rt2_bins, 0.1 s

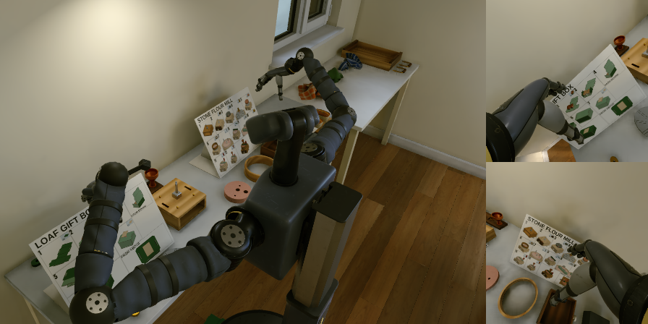R 457 -595 1169, 3 23 -97, 100 4 4, 96, tips 15 -12 123, 21 106 124, 4 106 125, -13 107 122, -28 104 102. L 455 284 1136, 0 0 -100, -99 17 0, 96, tips 15 12 123, 21 -106 124, 4 -106 125, -13 -107 122, -28 -104 102. Base. Camera -290 747 1954, 43 -67 -61, -81 -58 7

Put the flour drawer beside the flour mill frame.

0 132 123 124 125 129 129 0 128 128 128 128 128 128 128 128 128 128 128 128 128 128 128 128 128 128 128 128 128 0 128 128 128 128 128 128 128 128 128 128 128 128 128 128 128 128 128 128
